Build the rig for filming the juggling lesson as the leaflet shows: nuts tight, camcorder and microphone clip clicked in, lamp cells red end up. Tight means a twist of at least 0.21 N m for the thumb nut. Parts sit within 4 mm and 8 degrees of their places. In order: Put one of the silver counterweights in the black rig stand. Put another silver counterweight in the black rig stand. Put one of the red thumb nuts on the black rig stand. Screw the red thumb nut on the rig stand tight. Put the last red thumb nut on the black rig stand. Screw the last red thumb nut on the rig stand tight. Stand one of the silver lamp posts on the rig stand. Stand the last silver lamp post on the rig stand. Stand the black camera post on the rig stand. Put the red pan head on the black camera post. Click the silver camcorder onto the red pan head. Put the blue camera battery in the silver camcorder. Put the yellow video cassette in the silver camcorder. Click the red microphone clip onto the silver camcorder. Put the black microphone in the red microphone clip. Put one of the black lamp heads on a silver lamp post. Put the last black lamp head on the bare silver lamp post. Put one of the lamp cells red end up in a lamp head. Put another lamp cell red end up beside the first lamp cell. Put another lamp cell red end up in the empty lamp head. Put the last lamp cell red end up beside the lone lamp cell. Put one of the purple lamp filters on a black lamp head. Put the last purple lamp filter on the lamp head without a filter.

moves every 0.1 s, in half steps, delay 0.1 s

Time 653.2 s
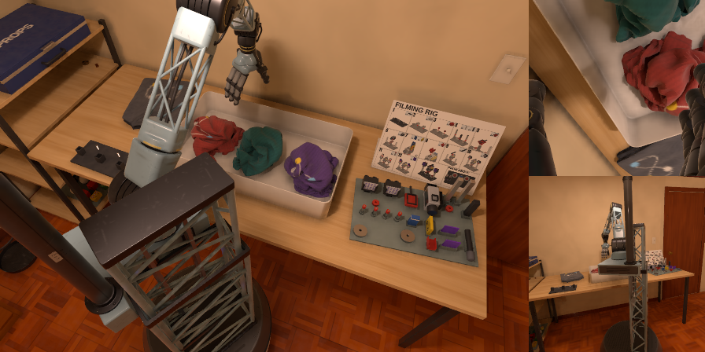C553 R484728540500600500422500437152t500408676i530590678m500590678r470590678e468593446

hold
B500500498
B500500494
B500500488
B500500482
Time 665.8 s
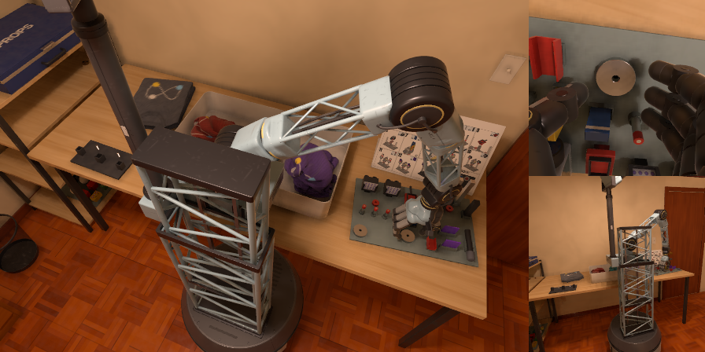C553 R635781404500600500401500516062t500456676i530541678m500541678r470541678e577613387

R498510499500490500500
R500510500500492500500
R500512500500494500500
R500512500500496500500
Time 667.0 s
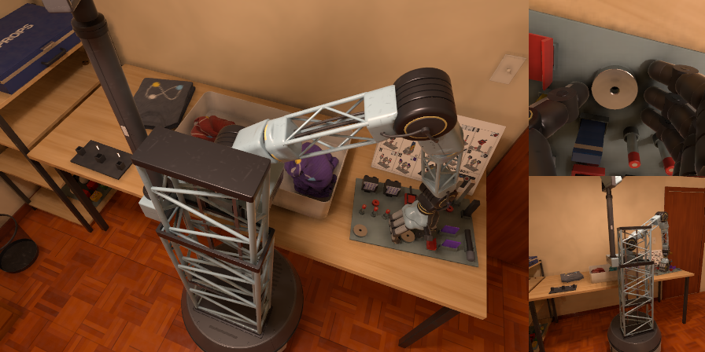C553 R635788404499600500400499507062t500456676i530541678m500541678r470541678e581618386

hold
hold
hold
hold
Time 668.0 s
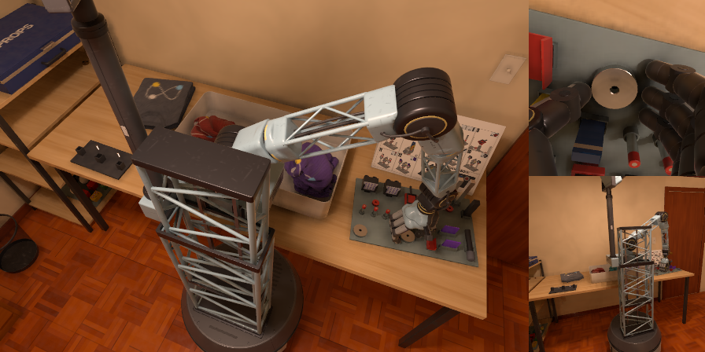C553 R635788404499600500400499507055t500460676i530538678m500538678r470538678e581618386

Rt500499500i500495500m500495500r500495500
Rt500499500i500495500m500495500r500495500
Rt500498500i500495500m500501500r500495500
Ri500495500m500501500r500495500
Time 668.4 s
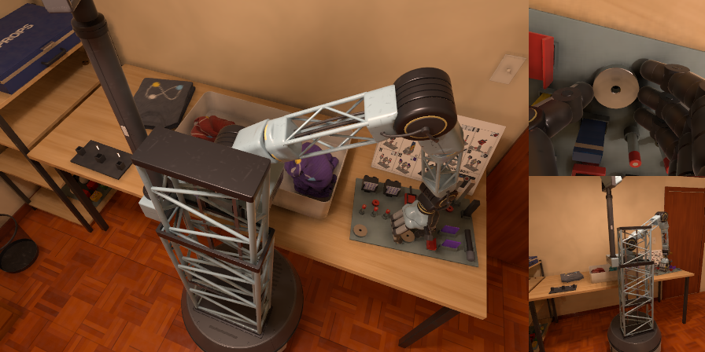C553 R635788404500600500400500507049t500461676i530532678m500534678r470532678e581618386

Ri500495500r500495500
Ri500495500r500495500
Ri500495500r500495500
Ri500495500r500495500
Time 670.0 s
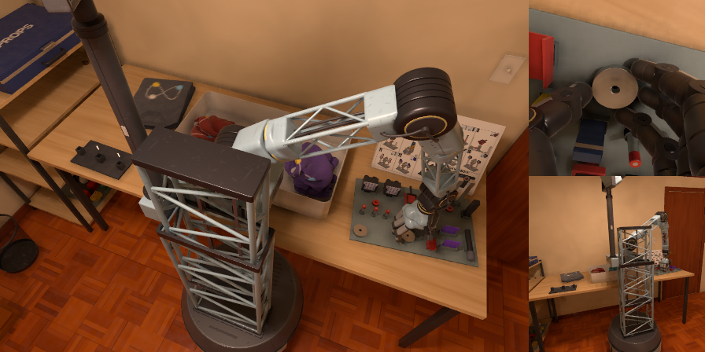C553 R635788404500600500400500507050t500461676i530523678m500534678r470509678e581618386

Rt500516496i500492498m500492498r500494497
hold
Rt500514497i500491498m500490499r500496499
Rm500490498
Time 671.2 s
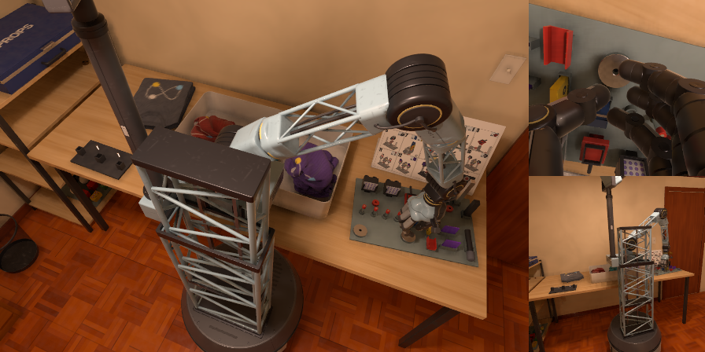C553 R635773404500600500400500507020t500479673i530511676m500522677r470501676e573608385

Rt500503501
Rt500504501i500494500m500495500
Rt500505500i500495499m500494499
Rt500505500i500496500m500494500
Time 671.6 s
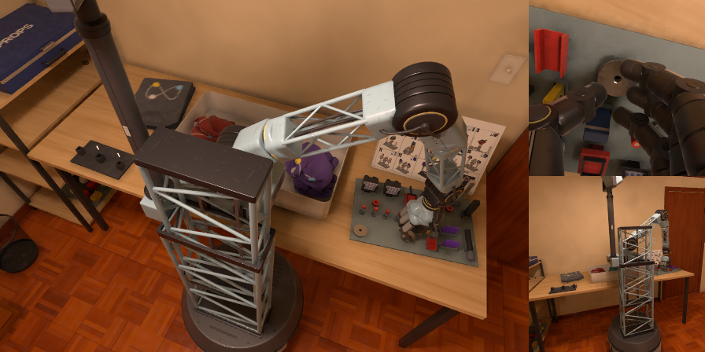C553 R635781403499600500400499507020t500477676i530511678m500520679r470506678e577613385

Rt500506500m500495500
R498500499t500505500m500495500
Ri500503500m500498500r500504501
R500488500t500498500i500510500m500502500r500510501
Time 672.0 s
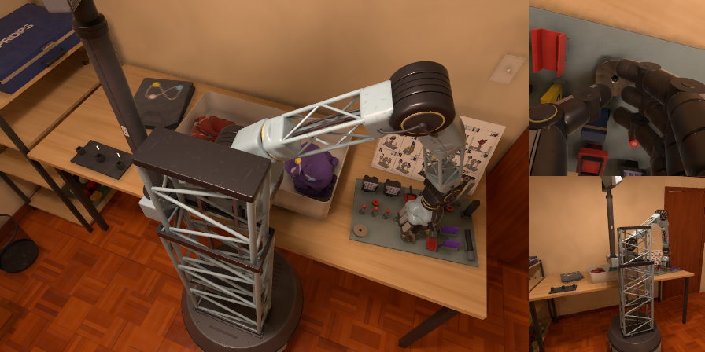C553 R635781404500600500400500507007t500483676i530507678m500514678r470506678e577613385

R498468499t500494500i500513500m500507500r500513500
R496450498499500497500t500490500i500513500m500510500r500513500
R494448499t500489500i500512500m500511500r500512500
R496464500t500488500i500512500m500511500r500512500
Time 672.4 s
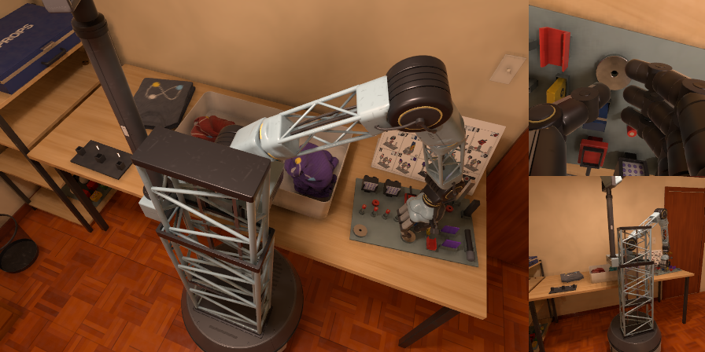C553 R635775403501600500400501507016t500479676i530519678m500519678r470518678e574609385

Rt500488500i500512500m500512500r500512500
Rt500488500i500512500m500512500r500512500
R500500500t500488500i500511500m500512500r500512500
Rt500488500i500511500m500511500r500511500
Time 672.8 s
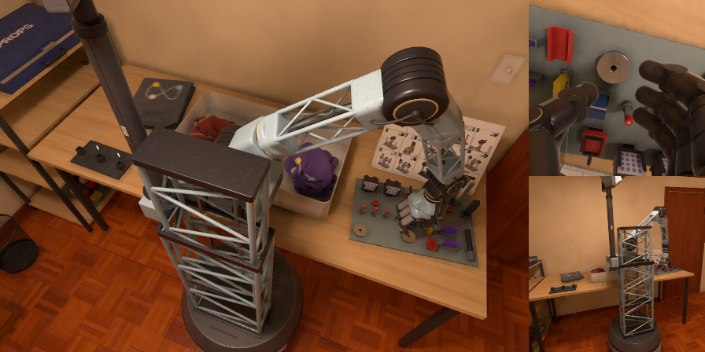C553 R634770403501600500400501507044t500466676i530533678m500533678r470533678e571606384

Rt500488500i500511500m500511500r500511500
Rt500488500i500512500m500511500r500511500
Rt500489500i500510500m500510500r500510500
Rt500487501i500517501m500512501r500518501
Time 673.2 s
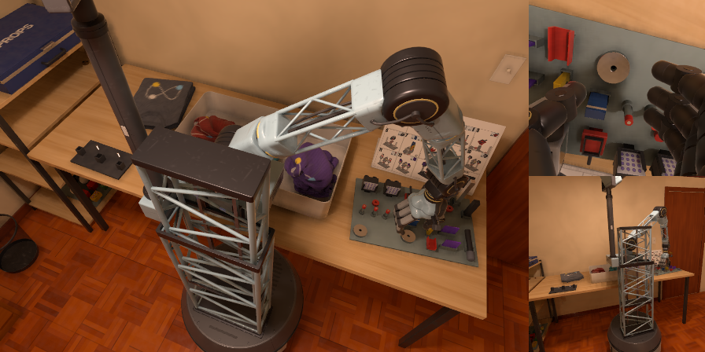C553 R634770403501600500400501507072t500452676i530547678m500547678r470547678e571606384

Rt500481503i500536498m500521502r500534499
Rt500468501i500551491m500530501r500555489
Rt500471499i500554481m500530498r500550484
Rt500477496i500532485r500537481
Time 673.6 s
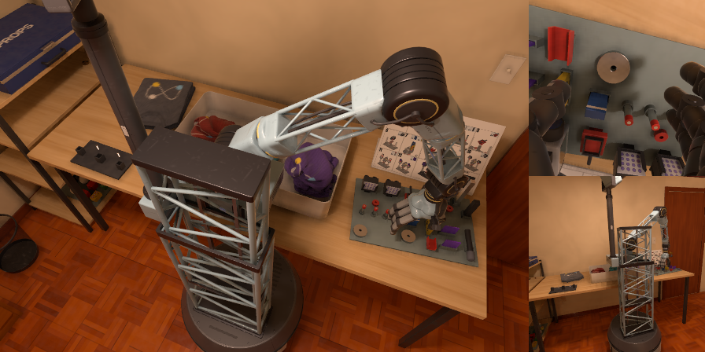C553 R634770403501600500400501507118t500430679i530585677m500571681r470586678e571606384

Rt500489497i500516489m500509498
Rt500494498i500510492r500510492
Ri500506495
Rt500503500i500505497m500498500
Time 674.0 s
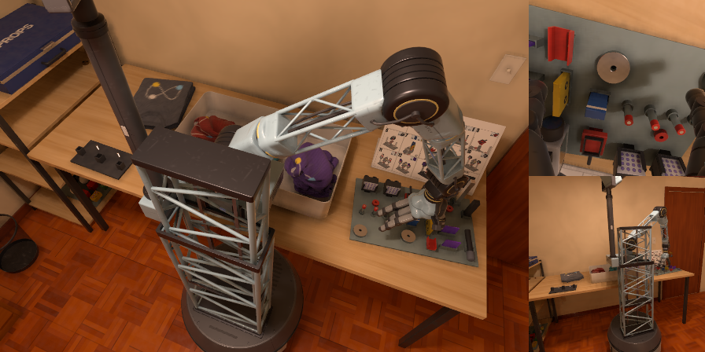C553 R634770403501600500400501507152t500409676i530620660m500591678r470622659e571606384

R499502502t500507500m500494500
R499504502t500510500m500491500
R500506500t500510500m500490500
R503506499t500510500m500490500
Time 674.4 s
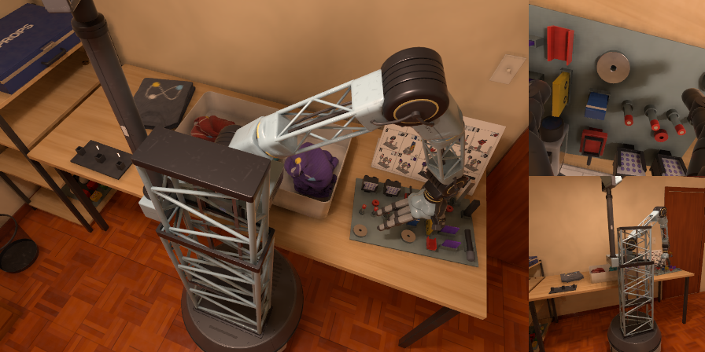C553 R634771403501600500400501507146t500415676i530625657m500584678r470624657e571606384

R502510501t500508500m500490500
R499512502t500506500m500490500
R498512499t500505500m500490500
R499510497t500506500m500489500
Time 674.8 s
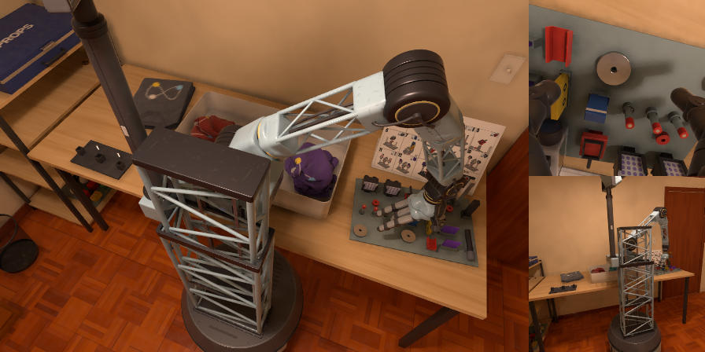C553 R634773404501600500400501507122t500425676i530625657m500571678r470624657e572607385

R499510497t500507500m500489500
R498510499t500508500m500489500
R498512499t500508500m500489500
R499512502t500508499m500489499
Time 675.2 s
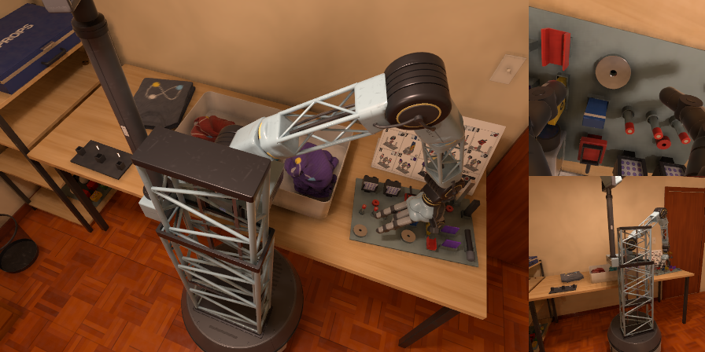C553 R634775403501600500400501507102t500432676i530625657m500557678r470624657e574609385

R499512502t500508499m500489494
R500510500t500509500m500495499
R500508500t500509500m500496495
Rt500509500m500497496
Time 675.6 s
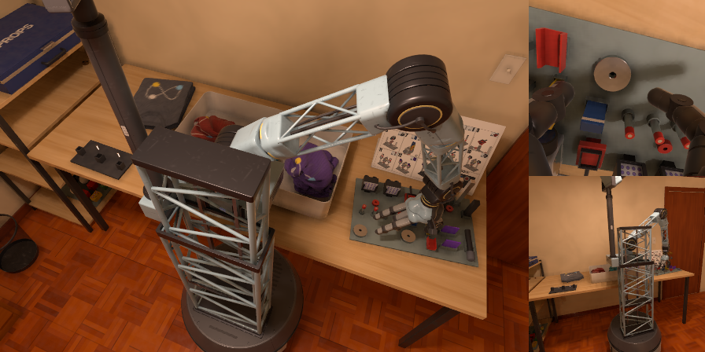C553 R634777403501600500400501507080t500441676i530625657m500544675r470624657e575610385

R500502500t500509496
Rt500506496m500499500
Rt500504500i500498502m500494498r500498501
Rt500502499i500500501m500500499r500500499
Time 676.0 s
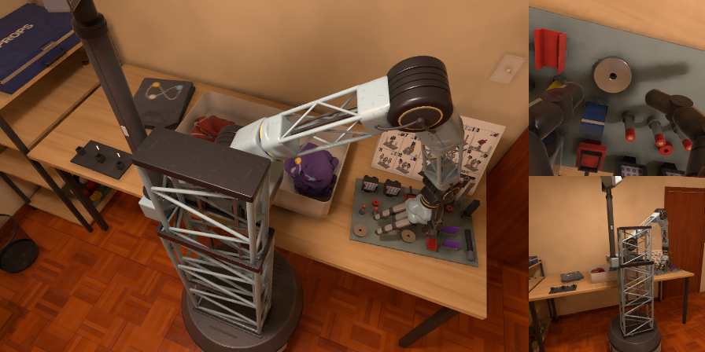C553 R634778403501600500400501507066t500452673i530625657m500541671r470624657e575611385

Rt500505494m500500497r500501499
R500502500t500505493m500500495
R500508500t500504492
R501512498t500503498m500497499r500499501
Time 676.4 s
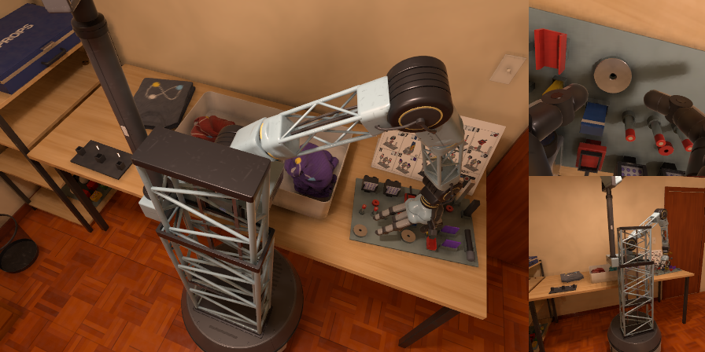C553 R634778403501600500400501507058t500457669i530624658m500539668r470625657e575611385

R501516498t500505500i500498502m500491499r500495505
R500520500t500500498i500501499m500500499r500501500
R499522502t500500501i500501499m500498499r500499500
R500522500t500503499i500498502m500494497r500497502
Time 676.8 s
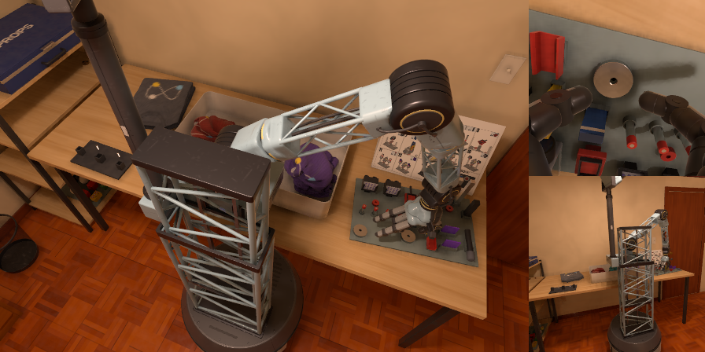C553 R635781403501600500400501507048t500462665i530623659m500533665r470623658e577613385

R501518498500500500500t500498498i500503498m500503500r500503497
R501514498t500498498r500503497
R503508499i500503497r500507494
Rr500503497
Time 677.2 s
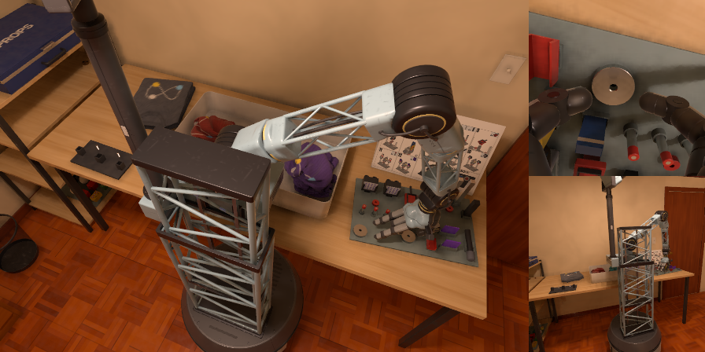C553 R635785403500600500400500507051t500461663i530623658m500535665r470619662e579616385

R500500500r500505496
Rr500503497
hold
Rt500499501m500502502
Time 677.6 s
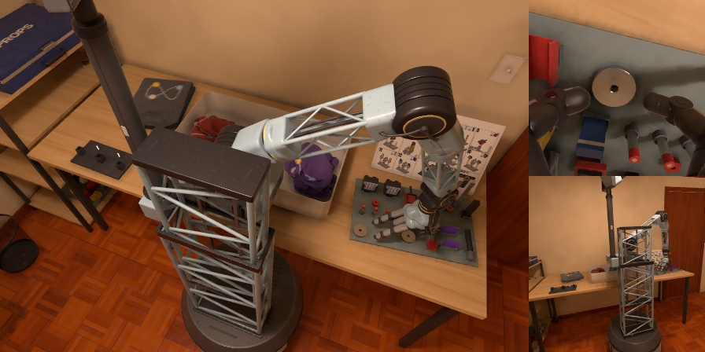C553 R635786403500600500400501507054t500460664i530624657m500537665r470624658e579616385

R495500502499494502500t500496506m500505508
R490500502499490502500t500495508m500505508
R490500502500492500500t500496506
R496500500
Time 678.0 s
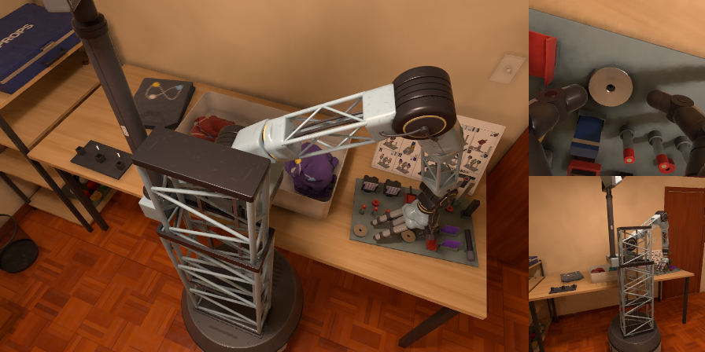C553 R634786403500600499400500503065t500455670i530624657m500543673r470625657e579616385

R499504502
R500508500
R500510500
R501510498
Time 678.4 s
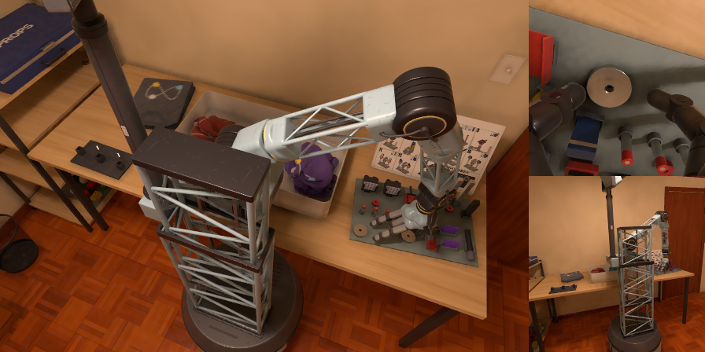C553 R634787403500600499400500502066t500454672i530624657m500543673r470625657e580617385

R500510500
R498510499
R498508499
R501508498
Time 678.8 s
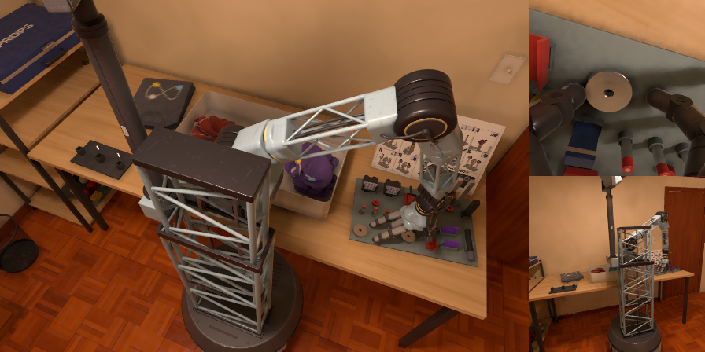C553 R633789403500600499400500502066t500454671i530624657m500543673r470625657e581618385

R500500500
hold
hold
hold
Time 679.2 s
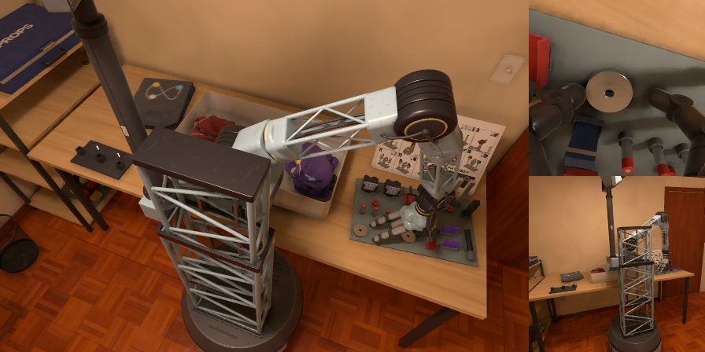C553 R634789403500600499400500502066t500454671i530624657m500543673r470625657e581618385

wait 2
R498500499
R494500499
R489500499
R487500498m500501500
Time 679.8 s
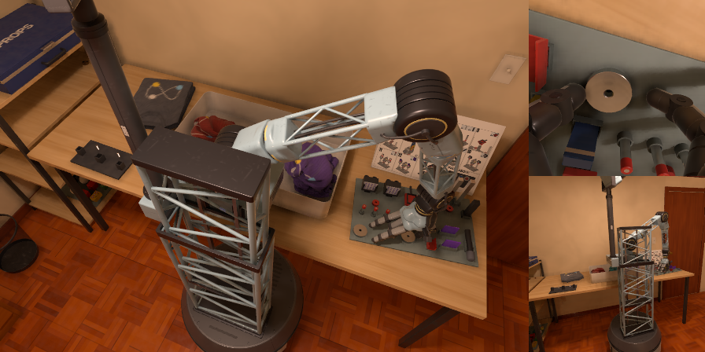C553 R633789403500600499400500502066t500454671i530624657m500543673r470625657e581618385

R487500498t500501500
R487500498
R489500499
R494498499
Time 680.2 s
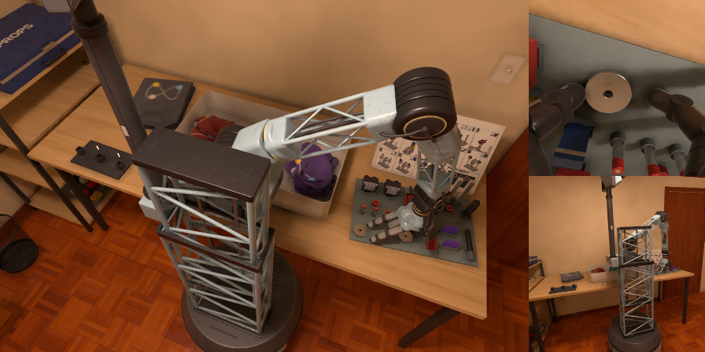C553 R630789403500600499400500502067t500454672i530624657m500543673r470625657e580617385

hold
hold
R502500501
R504500502t500502499
R506500501
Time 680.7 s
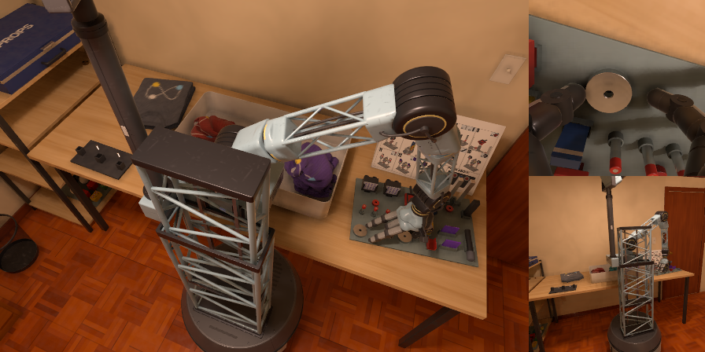C553 R630789402500600499400500502066t500454671i530624657m500544673r470625657e580617385

R506498501t500501500
Rt500499500
hold
R500500500
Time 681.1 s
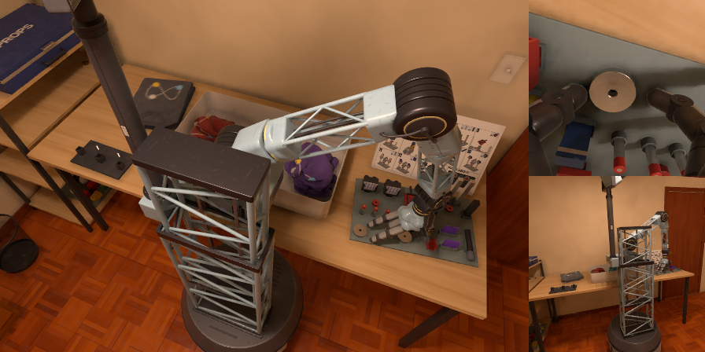C553 R631789403500600499400500502065t500455671i530624657m500544673r470625657e580617385

hold
Rt500502497m500498497
R503500499t500505492m500495492
R504500500t500505492m500495492
R504504500m500496494
R503506499t500501502m500498501r500499501
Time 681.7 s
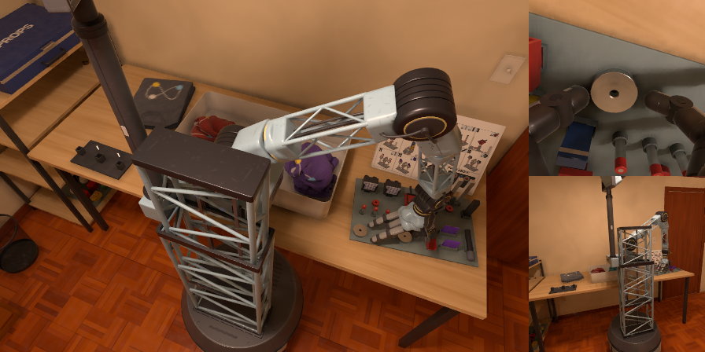C553 R632789403500600499400500502056t500459665i530624657m500538666r470625657e580618385

R501506498t500503502i500495504m500492499r500495504
R501506498t500499501i500501500m500500499r500501500
R500506500t500501500i500501500m500499499r500501499
R499506502t500501500i500497503m500498498r500497502
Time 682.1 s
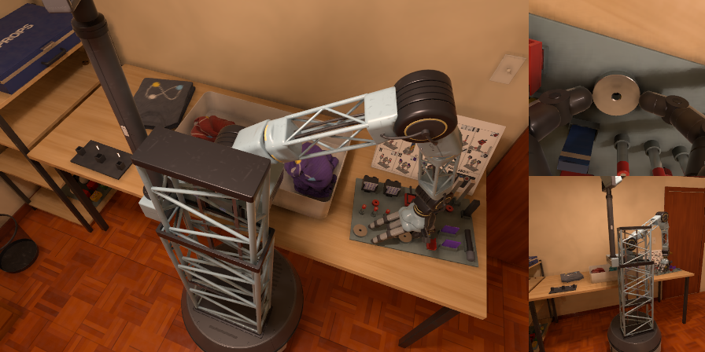C553 R632790402500600499400500502048t500462664i530622659m500533665r470622659e581619385

R499506502t500499498i500500499m500502499r500501499
R500506500
R500506500i500505496m500504500
R500504500t500499499m500502500
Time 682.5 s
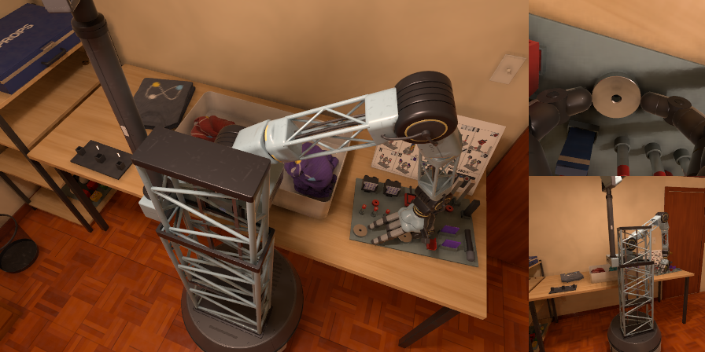C553 R632791402500600499400500502051t500461663i530620661m500536664r470623658e582620385

hold
R500502500i500504496
Ri500503497
hold
Rt500501497i500502498m500497497
R499502502t500505497m500494497
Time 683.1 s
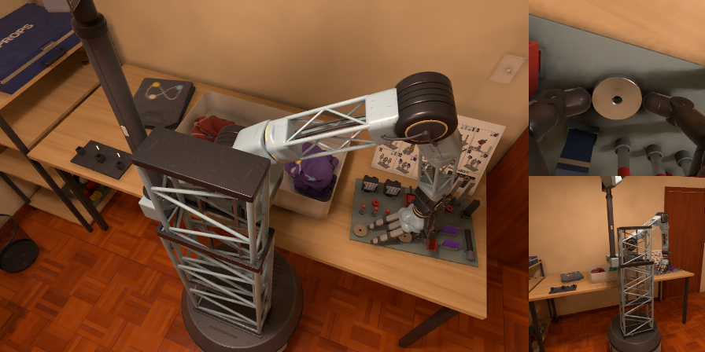C553 R632792402500600499400500502053t500461661i530622659m500537663r470624657e582620385

R499502502
R498502504t500502500i500503497m500501500
Rt500500501i500502498m500498499r500499501
R499502502i500499501m500496499r500495505
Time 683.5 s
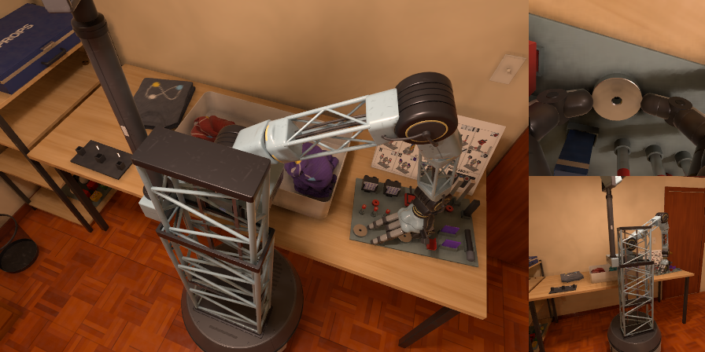C553 R632792403500600499400500502048t500464659i530621660m500535661r470624657e582620386

Rt500501501i500497503m500495498r500493506
Rt500502500i500496503r500492506
Ri500496503r500493505
Rt500502499i500496503r500492506
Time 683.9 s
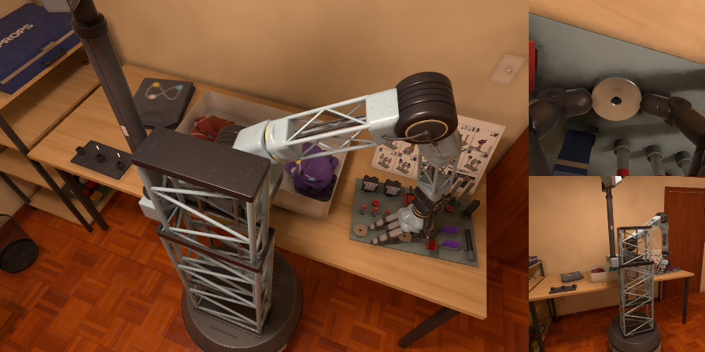C553 R632792403500600499400500502047t500463660i530618663m500534660r470617663e582620386

Rt500503498i500494504r500492505
hold
Ri500494504r500492505
Ri500493505m500496499
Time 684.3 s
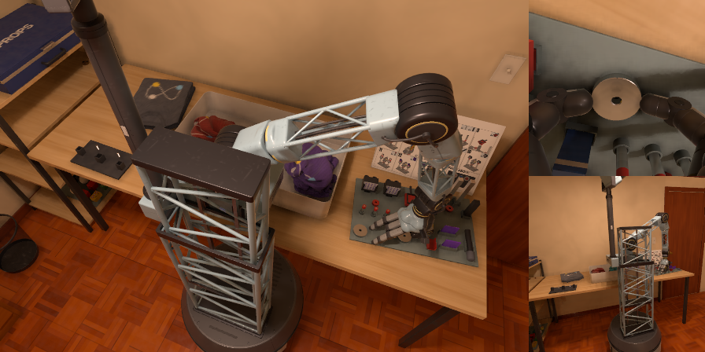C553 R632792403499600500400499502047t500464659i530614665m500534660r470613665e582621385

hold
Rt500503499i500494504m500494498
Rt500506498i500495503m500490497r500494504
R503504499t500508497i500494504m500487495r500492505
Ri500492505
Rm500487495r500492505
R503502499t500508497i500492505r500492505
R504498497i500492505r500492505
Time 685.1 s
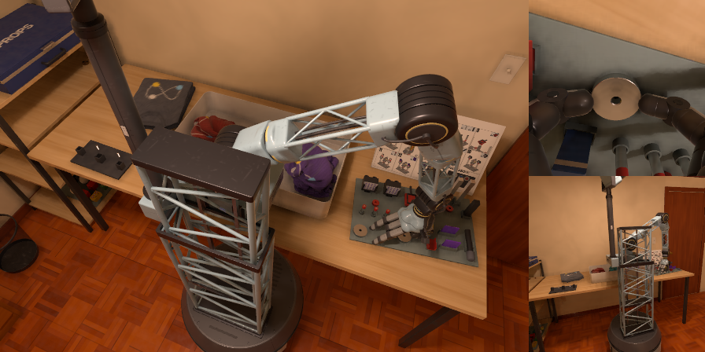C553 R632792403498600500400498502045t500464658i530612667m500532660r470611667e582621385

R505494498i500492505m500488496r500492505
R504492497t500506497i500492505m500491497r500492505
R503492499t500505498i500493504m500493498r500492505
R501486498t500508497i500495503m500490497r500493504
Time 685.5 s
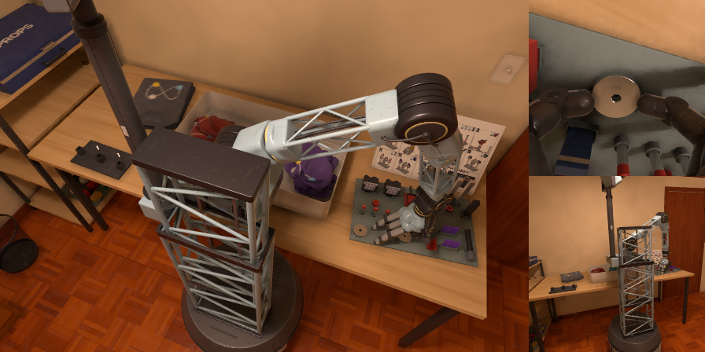C553 R632791403498600500400499502042t500465658i530606671m500530659r470606671e582620385

R501482498
R501480498t500509497i500497501m500488496
R500478500t500509497m500486495r500497501
R498476499i500497501r500497501
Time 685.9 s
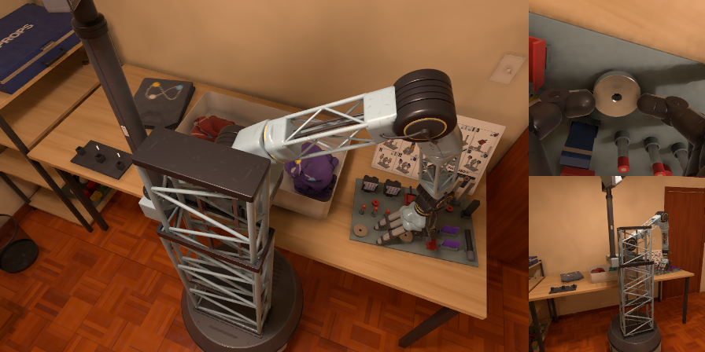C553 R632788402500600499400500502041t500466658i530601674m500531660r470599674e580617385

R497474501i500496502r500497501
R500476500
R502484501
hold
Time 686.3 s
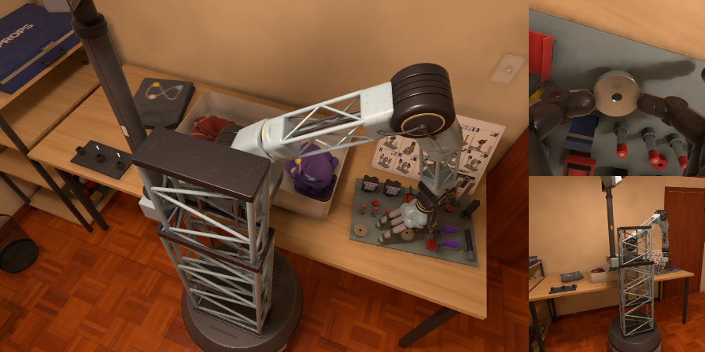C553 R632783403500600499400500502041t500466658i530596676m500531661r470596676e577614384

R500498500
hold
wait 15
R498488499
R497476501
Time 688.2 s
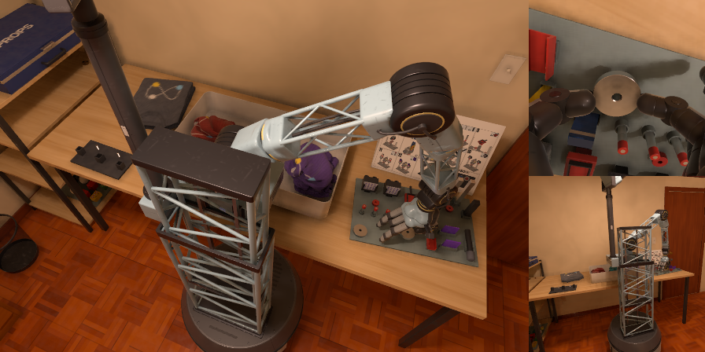C553 R632782402500600499400500502041t500466658i530596676m500531661r470595676e577613384

R500458500
R500442500
R501420498
R500404500
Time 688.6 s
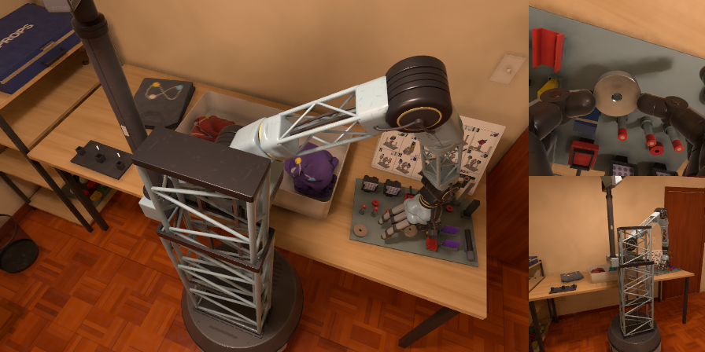C553 R632775402500600499400500502041t500466658i530596676m500531661r470595676e573608383

R494394513
R486394529
R474408550501504503500
R461428568501508503500
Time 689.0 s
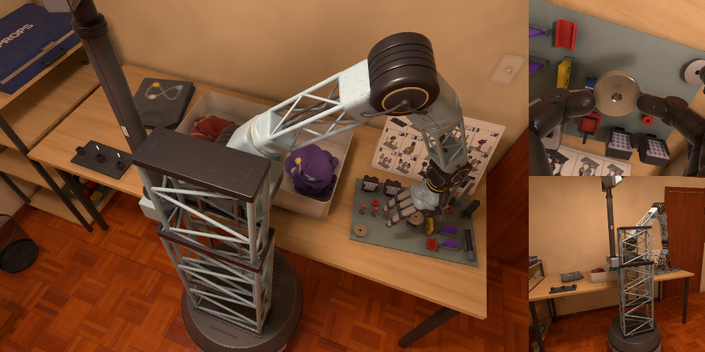C553 R631755405501600499400501502041t500466658i530596676m500531661r470595676e561596383

R452458586500512500500
R444480598500516500500
R442492603501518503500
R445494600501518503500
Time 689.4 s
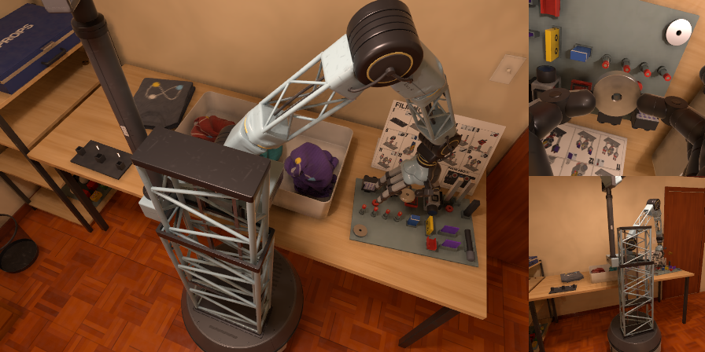C553 R622744421501600499401501511041t500466658i530596676m500531661r470595676e553587393

R445498596500518500500
R444500595500520500500
R444498595500520500500
R444496595502518501500
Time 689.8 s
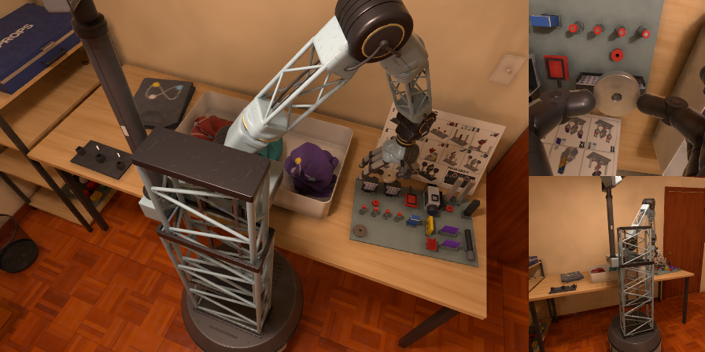C553 R611744441500600499403501524041t500466658i530596676m500531661r470595676e550583407

R437494594502518501500
R431492593502518501500
R428492590500518500500
R425496588499518502500
